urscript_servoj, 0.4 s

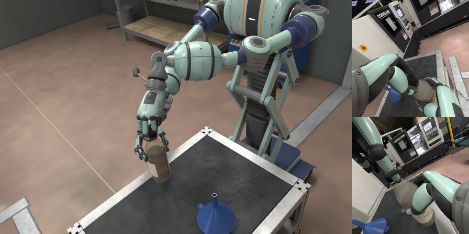R joints 70 3 -72 49 31 -22 108, 792 113 122, 30 85 -43, 94 -33 0, 59, tips 15 11 124, 21 85 125, 4 86 125, -13 85 121. L joints 90 2 -72 37 36 -81 65, 795 111 209, 10 5 -99, -85 -51 -11, 31, tips 15 -20 124, 24 -65 125, 6 -67 125, -10 -40 66. Torso joints 455. Camera 1110 696 772, -46 -64 -62, -74 66 -13
servoj([1.2151, 0.0516, -1.2589, 0.8475, 0.5482, -0.3773, 1.8929]) # right
rq_move(97) # right
set_thumb([0.015, 0.011, 0.124]) # right
set_index([0.021, 0.085, 0.125]) # right
set_middle([0.004, 0.086, 0.125]) # right
set_ring([-0.013, 0.085, 0.121]) # right
servoj([1.5776, 0.0264, -1.2541, 0.6393, 0.6311, -1.4067, 1.1258]) # left
rq_move(173) # left
set_thumb([0.015, -0.020, 0.124]) # left
set_index([0.024, -0.065, 0.125]) # left
set_middle([0.006, -0.067, 0.125]) # left
set_ring([-0.010, -0.040, 0.066]) # left
set_torso([0.455])

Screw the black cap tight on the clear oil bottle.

servoj([1.2153, 0.0500, -1.2589, 0.8465, 0.5493, -0.3778, 1.8925]) # right
rq_move(136) # right
set_thumb([0.017, 0.044, 0.117]) # right
set_index([0.020, 0.067, 0.123]) # right
set_middle([0.004, 0.075, 0.123]) # right
set_ring([-0.011, 0.080, 0.121]) # right
servoj([1.5655, 0.1519, -1.2871, 0.8209, 0.7413, -1.3158, 0.9879]) # left
rq_move(221) # left
set_thumb([0.017, -0.046, 0.118]) # left
set_index([0.022, -0.053, 0.122]) # left
set_middle([0.006, -0.054, 0.121]) # left
set_ring([-0.010, -0.040, 0.061]) # left
